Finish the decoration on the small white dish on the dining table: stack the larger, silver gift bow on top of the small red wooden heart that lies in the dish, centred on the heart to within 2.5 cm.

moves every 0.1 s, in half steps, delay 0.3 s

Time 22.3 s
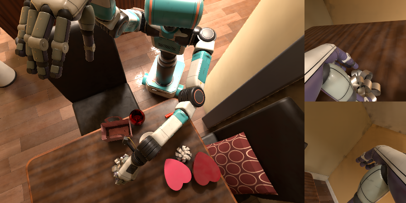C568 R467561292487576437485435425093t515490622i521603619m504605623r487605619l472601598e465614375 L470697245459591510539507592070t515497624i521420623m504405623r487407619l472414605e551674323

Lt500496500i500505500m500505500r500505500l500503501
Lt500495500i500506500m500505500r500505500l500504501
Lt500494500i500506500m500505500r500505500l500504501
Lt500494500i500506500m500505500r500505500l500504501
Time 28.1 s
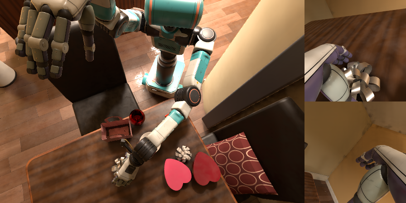C568 R467561292487576437485435425093t515490622i521603619m504605623r487605619l472601598e465614375 L469707245465593510537504593093t515519618i521387614m504387619r487385614l472391593e547676325

Lt500497502i500507503m500505502r500504503l500505503
Lt500496502m500505501r500506502
Lt500496503i500505502m500504501r500508501
Lt500495502m500505500
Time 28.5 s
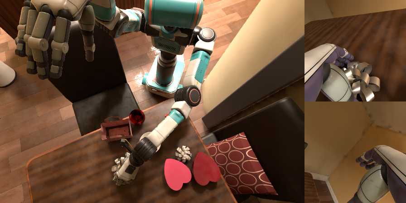C568 R467561292487576437485435425093t515490622i521603619m504605623r487605619l472601598e465614375 L469707245465593510537504593093t515517618i521394618m504393622r487391618l472398598e547676325

Lt500495502m500505500r500505500
Lt500494501i500502501m500505500r500505500
Lt501500500i500504501m501500500r500505500
Lt500501500i500504501r500505500
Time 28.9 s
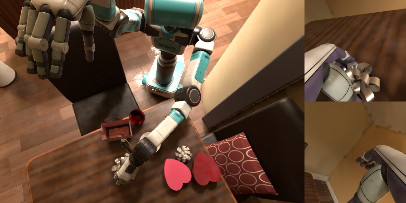C568 R467561292487576437485435425093t515490622i521603619m504605623r487605619l472601598e465614375 L469707245465593510537504593093t515511621i521399620m504399623r487399619l472400599e547676325

Lt500499500i501500500m500501500r500501500l500501501
Lt499492501i500501500m500503500l500503502
Lt499489502r500501500l501505503
Lt499491502i500503501
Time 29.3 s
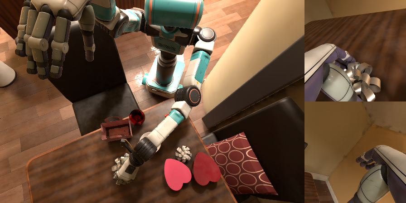C568 R467561292487576437485435425093t515490622i521603619m504605623r487605619l472601598e465614375 L469707245465593510537504593093t515512621i521402621m505400623r487404619l472400599e547676325

Lt499493502m500504501
hold
hold
L500494500t499492501m500503500
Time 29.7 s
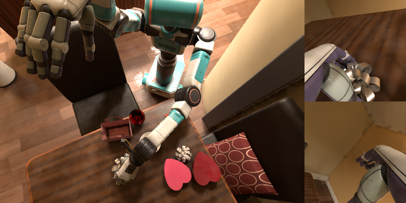C568 R467561292487576437485435425093t515490622i521603619m504605623r487605619l472601598e465614375 L469706245465593510537504593093t515509622i521401620m504400623r487403619l472405602e547676325

L501488502
L501482502
L503478501
L503476503
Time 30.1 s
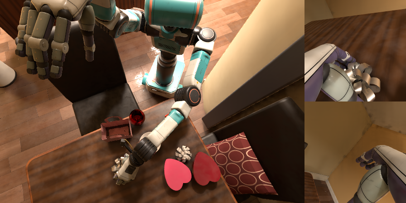C568 R467561292487576437485435425093t515490622i521603619m504605623r487605619l472601598e465614375 L469706245465593510537504593093t515510622i521402621m504401623r487403619l472406602e547675325

L503476503
L506478504t499491502i500503501m500505501r501503501l500502501
L506482504
L505486502
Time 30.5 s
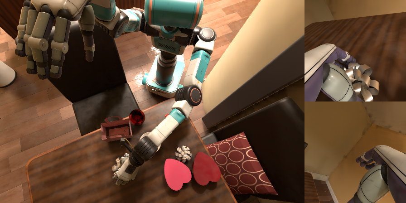C568 R467561292487576437485435425093t515490622i521603619m504605623r487605619l472601598e465614375 L469701245465593510537504593092t515509622i521403621m504401623r487403619l472406602e547674324

L503488503m500504500r501502500
hold
hold
hold
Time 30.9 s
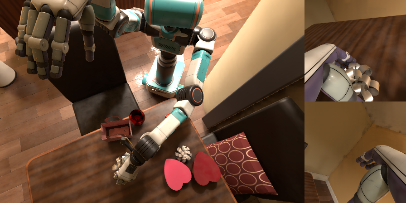C568 R467561292487576437485435425093t515490622i521603619m504605623r487605619l472601598e465614375 L470698245465593510537504593092t515509622i522404621m504401623r488403619l472408603e549672324

L506496504
L514492507
L522492510501500502500
L527492512
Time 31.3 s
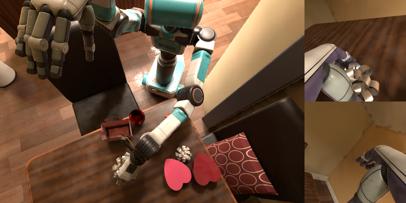C568 R467561292487576437485435425093t515490622i521603619m504605623r487605619l472601598e465614375 L471698246465593510537504593092t515509622i522404621m504401623r488403619l472408603e549672324

L530490518501500502500
L531490521502502504500
L537492525e559514494
L541492528502500504500
